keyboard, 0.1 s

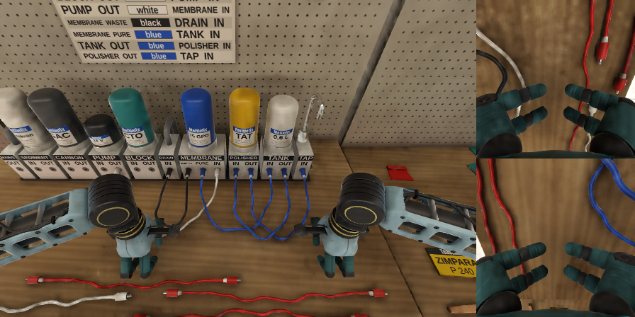R 204 528 210, 0 100 -1, 0 1 100, 22, tips 19 -19 109, 19 19 109, -19 18 109, -19 -19 109. L -207 528 209, 1 100 0, 0 0 -100, 21, tips 19 19 109, 19 -19 109, -19 -19 109, -19 19 109. Base. Head 0 45. Camera 568, 0 71 71, 100 0 0

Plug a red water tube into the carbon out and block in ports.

R> d1 L> d1 B -1 1 0.0
